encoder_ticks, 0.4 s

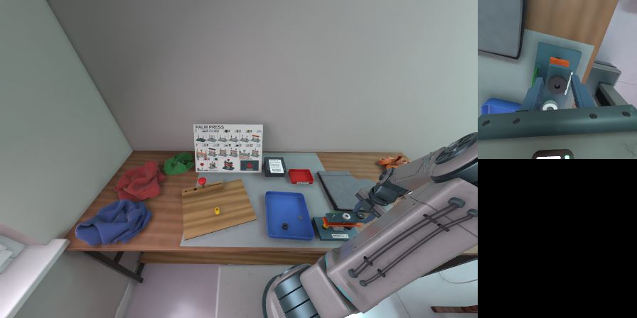R joints 68 28 20 114 -15 40 -146, 344 -358 936, 0 0 -100, -95 -30 0, 41. Torso joints 535. Base. Head 0 42. Camera 7 150 1553, 74 0 -67, 0 -100 0
2822,2371,2278,3343,1881,2504,385,41,535,0,0,2048,2050,2526

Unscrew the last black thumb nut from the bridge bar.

2821,2371,2277,3343,1882,2505,387,41,535,0,0,2048,2050,2526
